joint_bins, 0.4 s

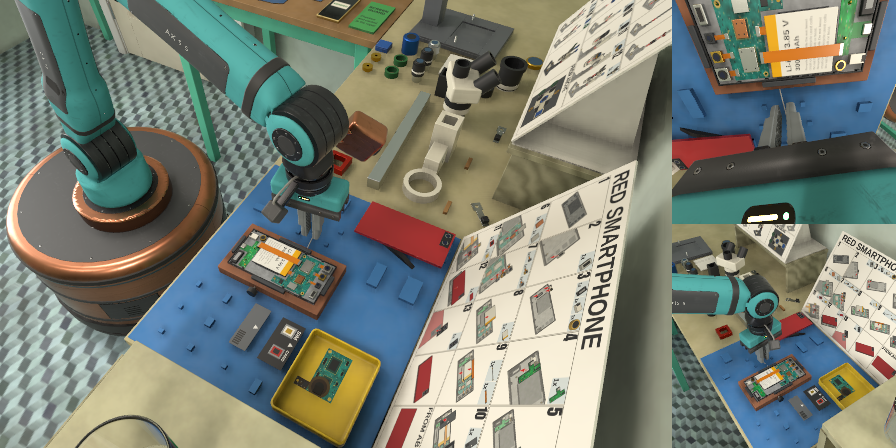R joints 4 11 100 0 69 -105, 746 -54 28, 0 0 -100, -98 -19 0, 9. Camera 1005 -427 639, -30 53 -80, 86 52 2

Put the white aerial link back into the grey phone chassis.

128 129 130 128 125 128 22
